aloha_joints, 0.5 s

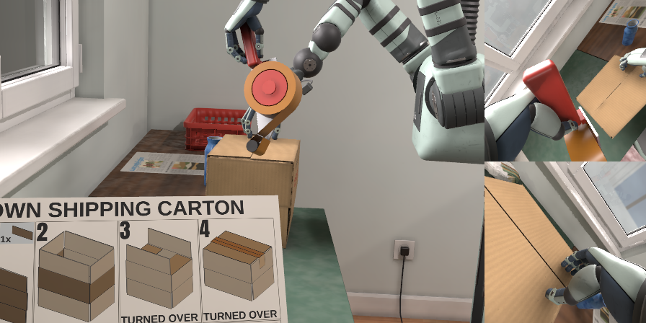R joints 138 7 55 113 51 4 8, 487 -11 966, 1 1 -100, 100 8 1, 46, tips 14 10 105, 18 69 105, 4 69 105, -10 71 102. L joints 165 6 3 84 3 -66 -2, 493 210 1168, -37 -9 -92, -93 5 37, 16, tips 9 -24 104, 18 -52 104, 3 -53 104, -10 -54 103. Torso joints 672. Base. Camera 313 1687 1274, 13 -97 -22, -99 -14 4
[2.885, 0.103, 0.060, 1.463, 0.059, -1.159, -0.041, 0.19, 0.009, -0.024, 0.104, 0.018, -0.052, 0.104, 0.003, -0.053, 0.104, -0.010, -0.054, 0.103, 2.404, 0.123, 0.957, 1.972, 0.897, 0.064, 0.144, 0.58, 0.014, 0.010, 0.105, 0.018, 0.069, 0.105, 0.004, 0.069, 0.105, -0.010, 0.071, 0.102, 0.672, 0.000, 0.000, 0.000]

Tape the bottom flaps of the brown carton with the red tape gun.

[2.871, 0.181, 0.166, 1.417, 0.307, -1.271, 0.418, 0.00, 0.015, -0.064, 0.081, 0.017, -0.029, 0.094, 0.004, -0.040, 0.098, -0.009, -0.046, 0.100, 2.399, 0.121, 0.953, 1.976, 0.896, 0.070, 0.146, 0.59, 0.013, 0.009, 0.105, 0.018, 0.070, 0.105, 0.003, 0.070, 0.105, -0.010, 0.071, 0.102, 0.672, 0.000, 0.000, 0.000]
